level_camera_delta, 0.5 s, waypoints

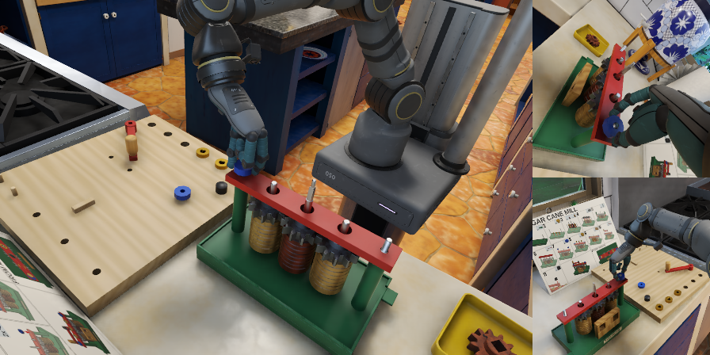R 2 309 427, 0 100 0, 54 0 -84, 7, tips 1 26 105, 24 54 106, 5 37 62. Base. Camera 471, 7 61 79, 99 -11 0

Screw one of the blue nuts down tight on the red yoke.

R499500500500500500493t514508497i490492497m500500500 B500500500
